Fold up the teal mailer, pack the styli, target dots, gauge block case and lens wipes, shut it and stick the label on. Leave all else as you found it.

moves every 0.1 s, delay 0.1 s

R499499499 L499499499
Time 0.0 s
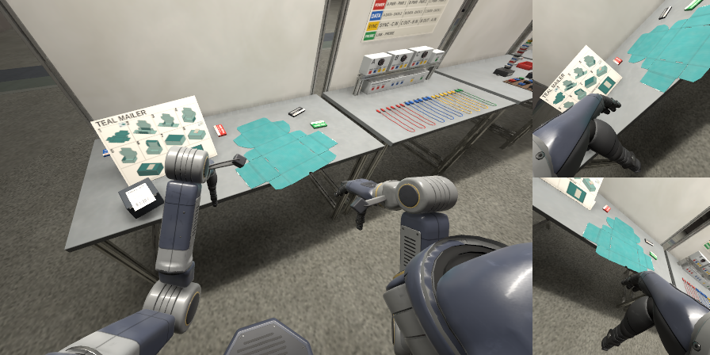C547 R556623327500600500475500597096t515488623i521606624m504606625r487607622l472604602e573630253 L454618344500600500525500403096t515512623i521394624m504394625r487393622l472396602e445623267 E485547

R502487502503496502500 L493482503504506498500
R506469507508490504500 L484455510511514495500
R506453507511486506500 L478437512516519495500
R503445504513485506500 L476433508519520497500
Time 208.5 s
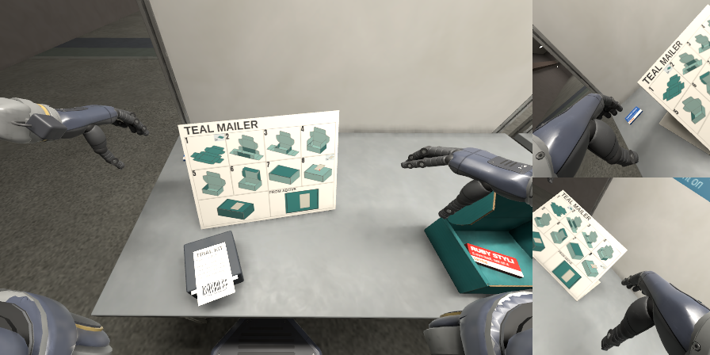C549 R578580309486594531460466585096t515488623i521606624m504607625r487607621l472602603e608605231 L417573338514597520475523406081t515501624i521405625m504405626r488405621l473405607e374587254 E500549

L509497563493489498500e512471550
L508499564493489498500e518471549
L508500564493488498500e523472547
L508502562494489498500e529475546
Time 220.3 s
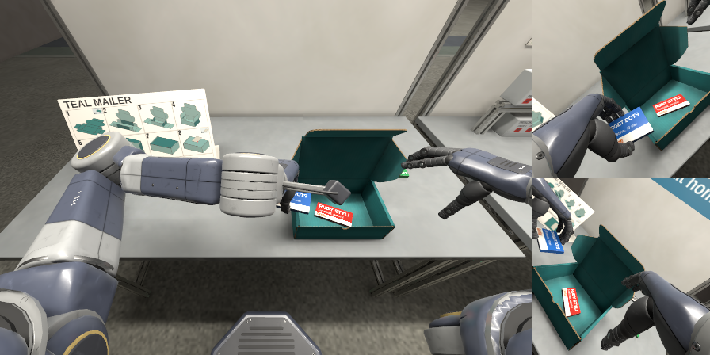C549 R578580309486594531460466585096t515488623i521606624m504607625r487607621l472602603e607605231 L512593313515599506477509403050t515485624i521420625m504419625r488419621l472424609e427565313 E500549

L555507502496498498500e553501501
L554508503495497498500e548501498
L545513510496498498500e536505496
L533520518498499499500e522510496
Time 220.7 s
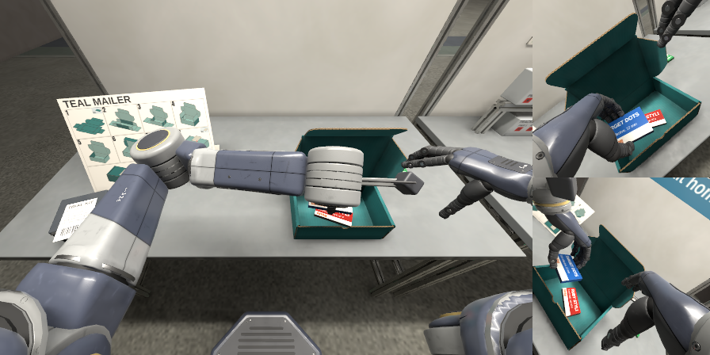C549 R578579309486594531460466585096t515488623i521606624m504607625r487607621l472602603e607605232 L536596314516599499481502402050t515485624i521420625m504419625r488419621l472424609e451564314 E500549

L518531524499499499500e508517497
L506541525e497522498
L499549517e492525498
L498552506e492525497
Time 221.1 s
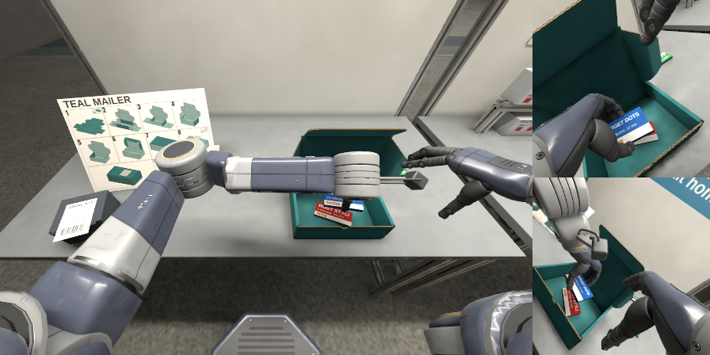C549 R577580309485594531460466585096t515488623i521606624m504607625r487607621l472602603e607605232 L546610324516599497483500401050t515485624i521420625m504419625r488419621l472424609e456571312 E500549

L498541500
L498525499
L498512499
hold
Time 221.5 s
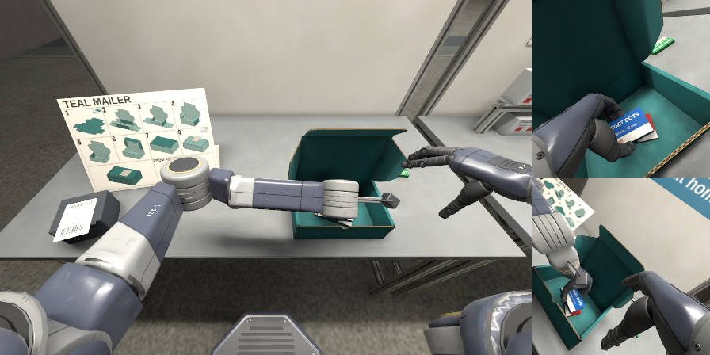C549 R578579309485594531460466585096t515488623i521606624m504607625r487607621l472602603e607605232 L546627325517599497483500402050t515485624i521420625m504419625r488419621l472424609e454579311 E500549

hold
Lt500488498i500507499m500503499r500502500
Lt499500500i500501500m500501500r500501500
Lt500501500i500498500m500498500r500498500l500498500
Lt500502500i500497500m500497500r500497500l500497500
L499500499t500503500i500496500m500496500r500495500l500495500
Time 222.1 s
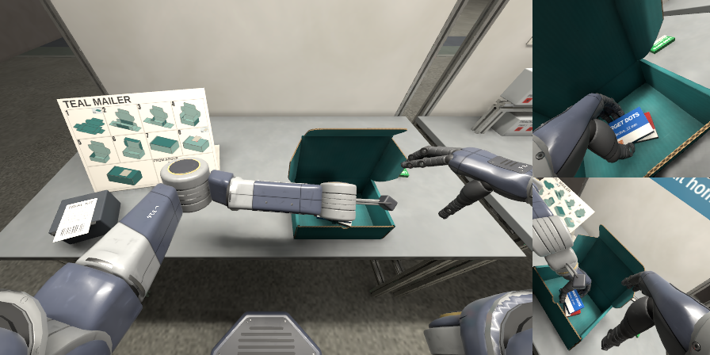C549 R578580309485594531460466585096t515488623i521606624m504607625r487607621l472602603e607605232 L546628325517598497483500402054t515488624i521418625m504418625r488418621l472422609e454580311 E500549

Lt500508500i500493500m500493500r500492500l500489500
Li500495500m500495500r500495500l501491501
Lt500504500
hold
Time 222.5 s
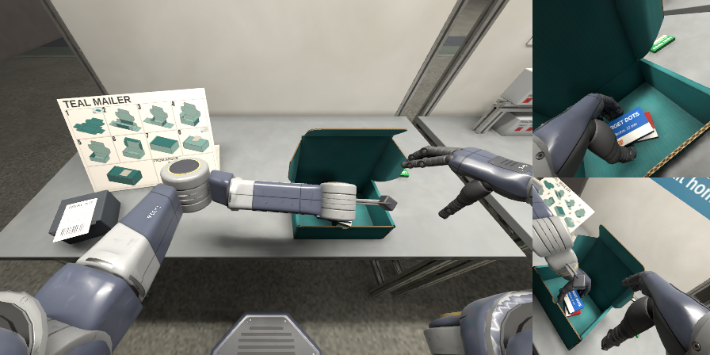C549 R578580309485594531460466585096t515488623i521606624m504607625r487607621l472602603e607605232 L546628325517598497483500402068t515495624i521412625m504412625r488411622l473411609e454580311 E500549

Ll499498500
hold
hold
hold
hold
L499499499
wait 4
L498499499
hold
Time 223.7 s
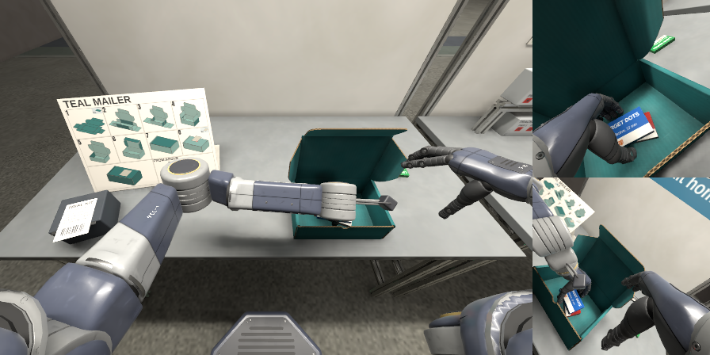C549 R578580309485594531460466585096t515488623i521606624m504607625r487607621l472602603e607605232 L546628325517598497483500402068t515495624i521412625m504412625r488411622l473411609e454580311 E500549

hold
hold
L499472499
L499445498e504474505
L498439488e506467505
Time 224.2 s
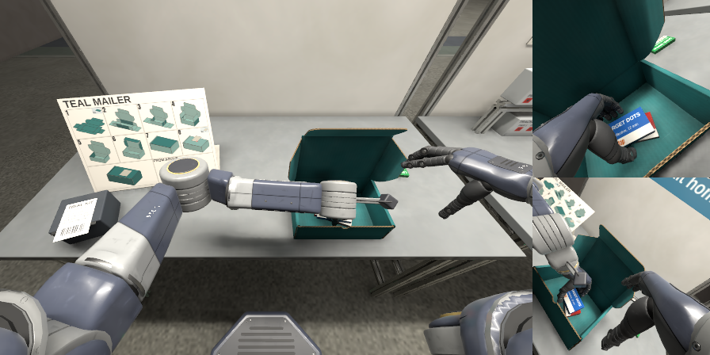C549 R578580309485594531460466585096t515488623i521606624m504607625r487607621l472602603e607605231 L546624325517598497483500401068t515495624i521412625m504412625r488411622l473411609e454578311 E500549

L495446478e506471503
L485458473501501500500
L471470474502502501500
L453481483503502501500
